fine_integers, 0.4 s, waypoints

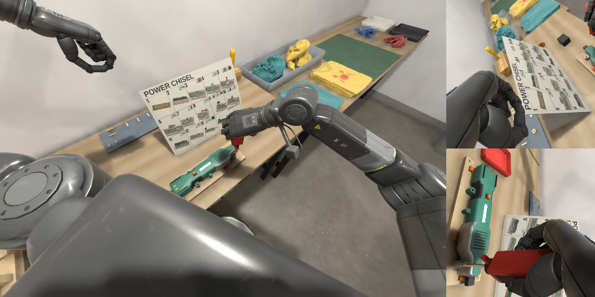R 359 125 207, 38 26 -89, -58 82 0, 36, tips 16 21 124, 22 72 126, 5 72 125, -12 72 122, -27 67 109. L 267 488 383, 0 0 -100, -91 42 0, 0, tips 16 -43 106, 20 -49 107, 7 -43 68, -10 -41 61, -21 -40 55. Base. Head 26 57. Camera 53 33 615, 49 23 -84, 43 -90 0
35944,12519,20742,-8128,25541,1918,3561,1561,2116,12425,2158,7160,12563,463,7195,12518,-1241,7208,12195,-2721,6710,10884,26691,48802,38276,-16878,26485,-68,0,1645,-4262,10621,1969,-4935,10734,669,-4334,6836,-960,-4088,6092,-2071,-4007,5508,0,0,0,4496,10001

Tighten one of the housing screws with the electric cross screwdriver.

35946,12516,20617,-8128,25573,1938,2061,1759,5820,11028,2005,5072,11960,426,6002,12127,-1246,6696,12070,-2546,6601,10881,26708,48804,38272,-16878,26488,-71,37,1884,-4898,10214,2050,-4411,10406,664,-4331,6843,-965,-4085,6100,-2058,-4008,5515,-8,20,-2,4496,10001
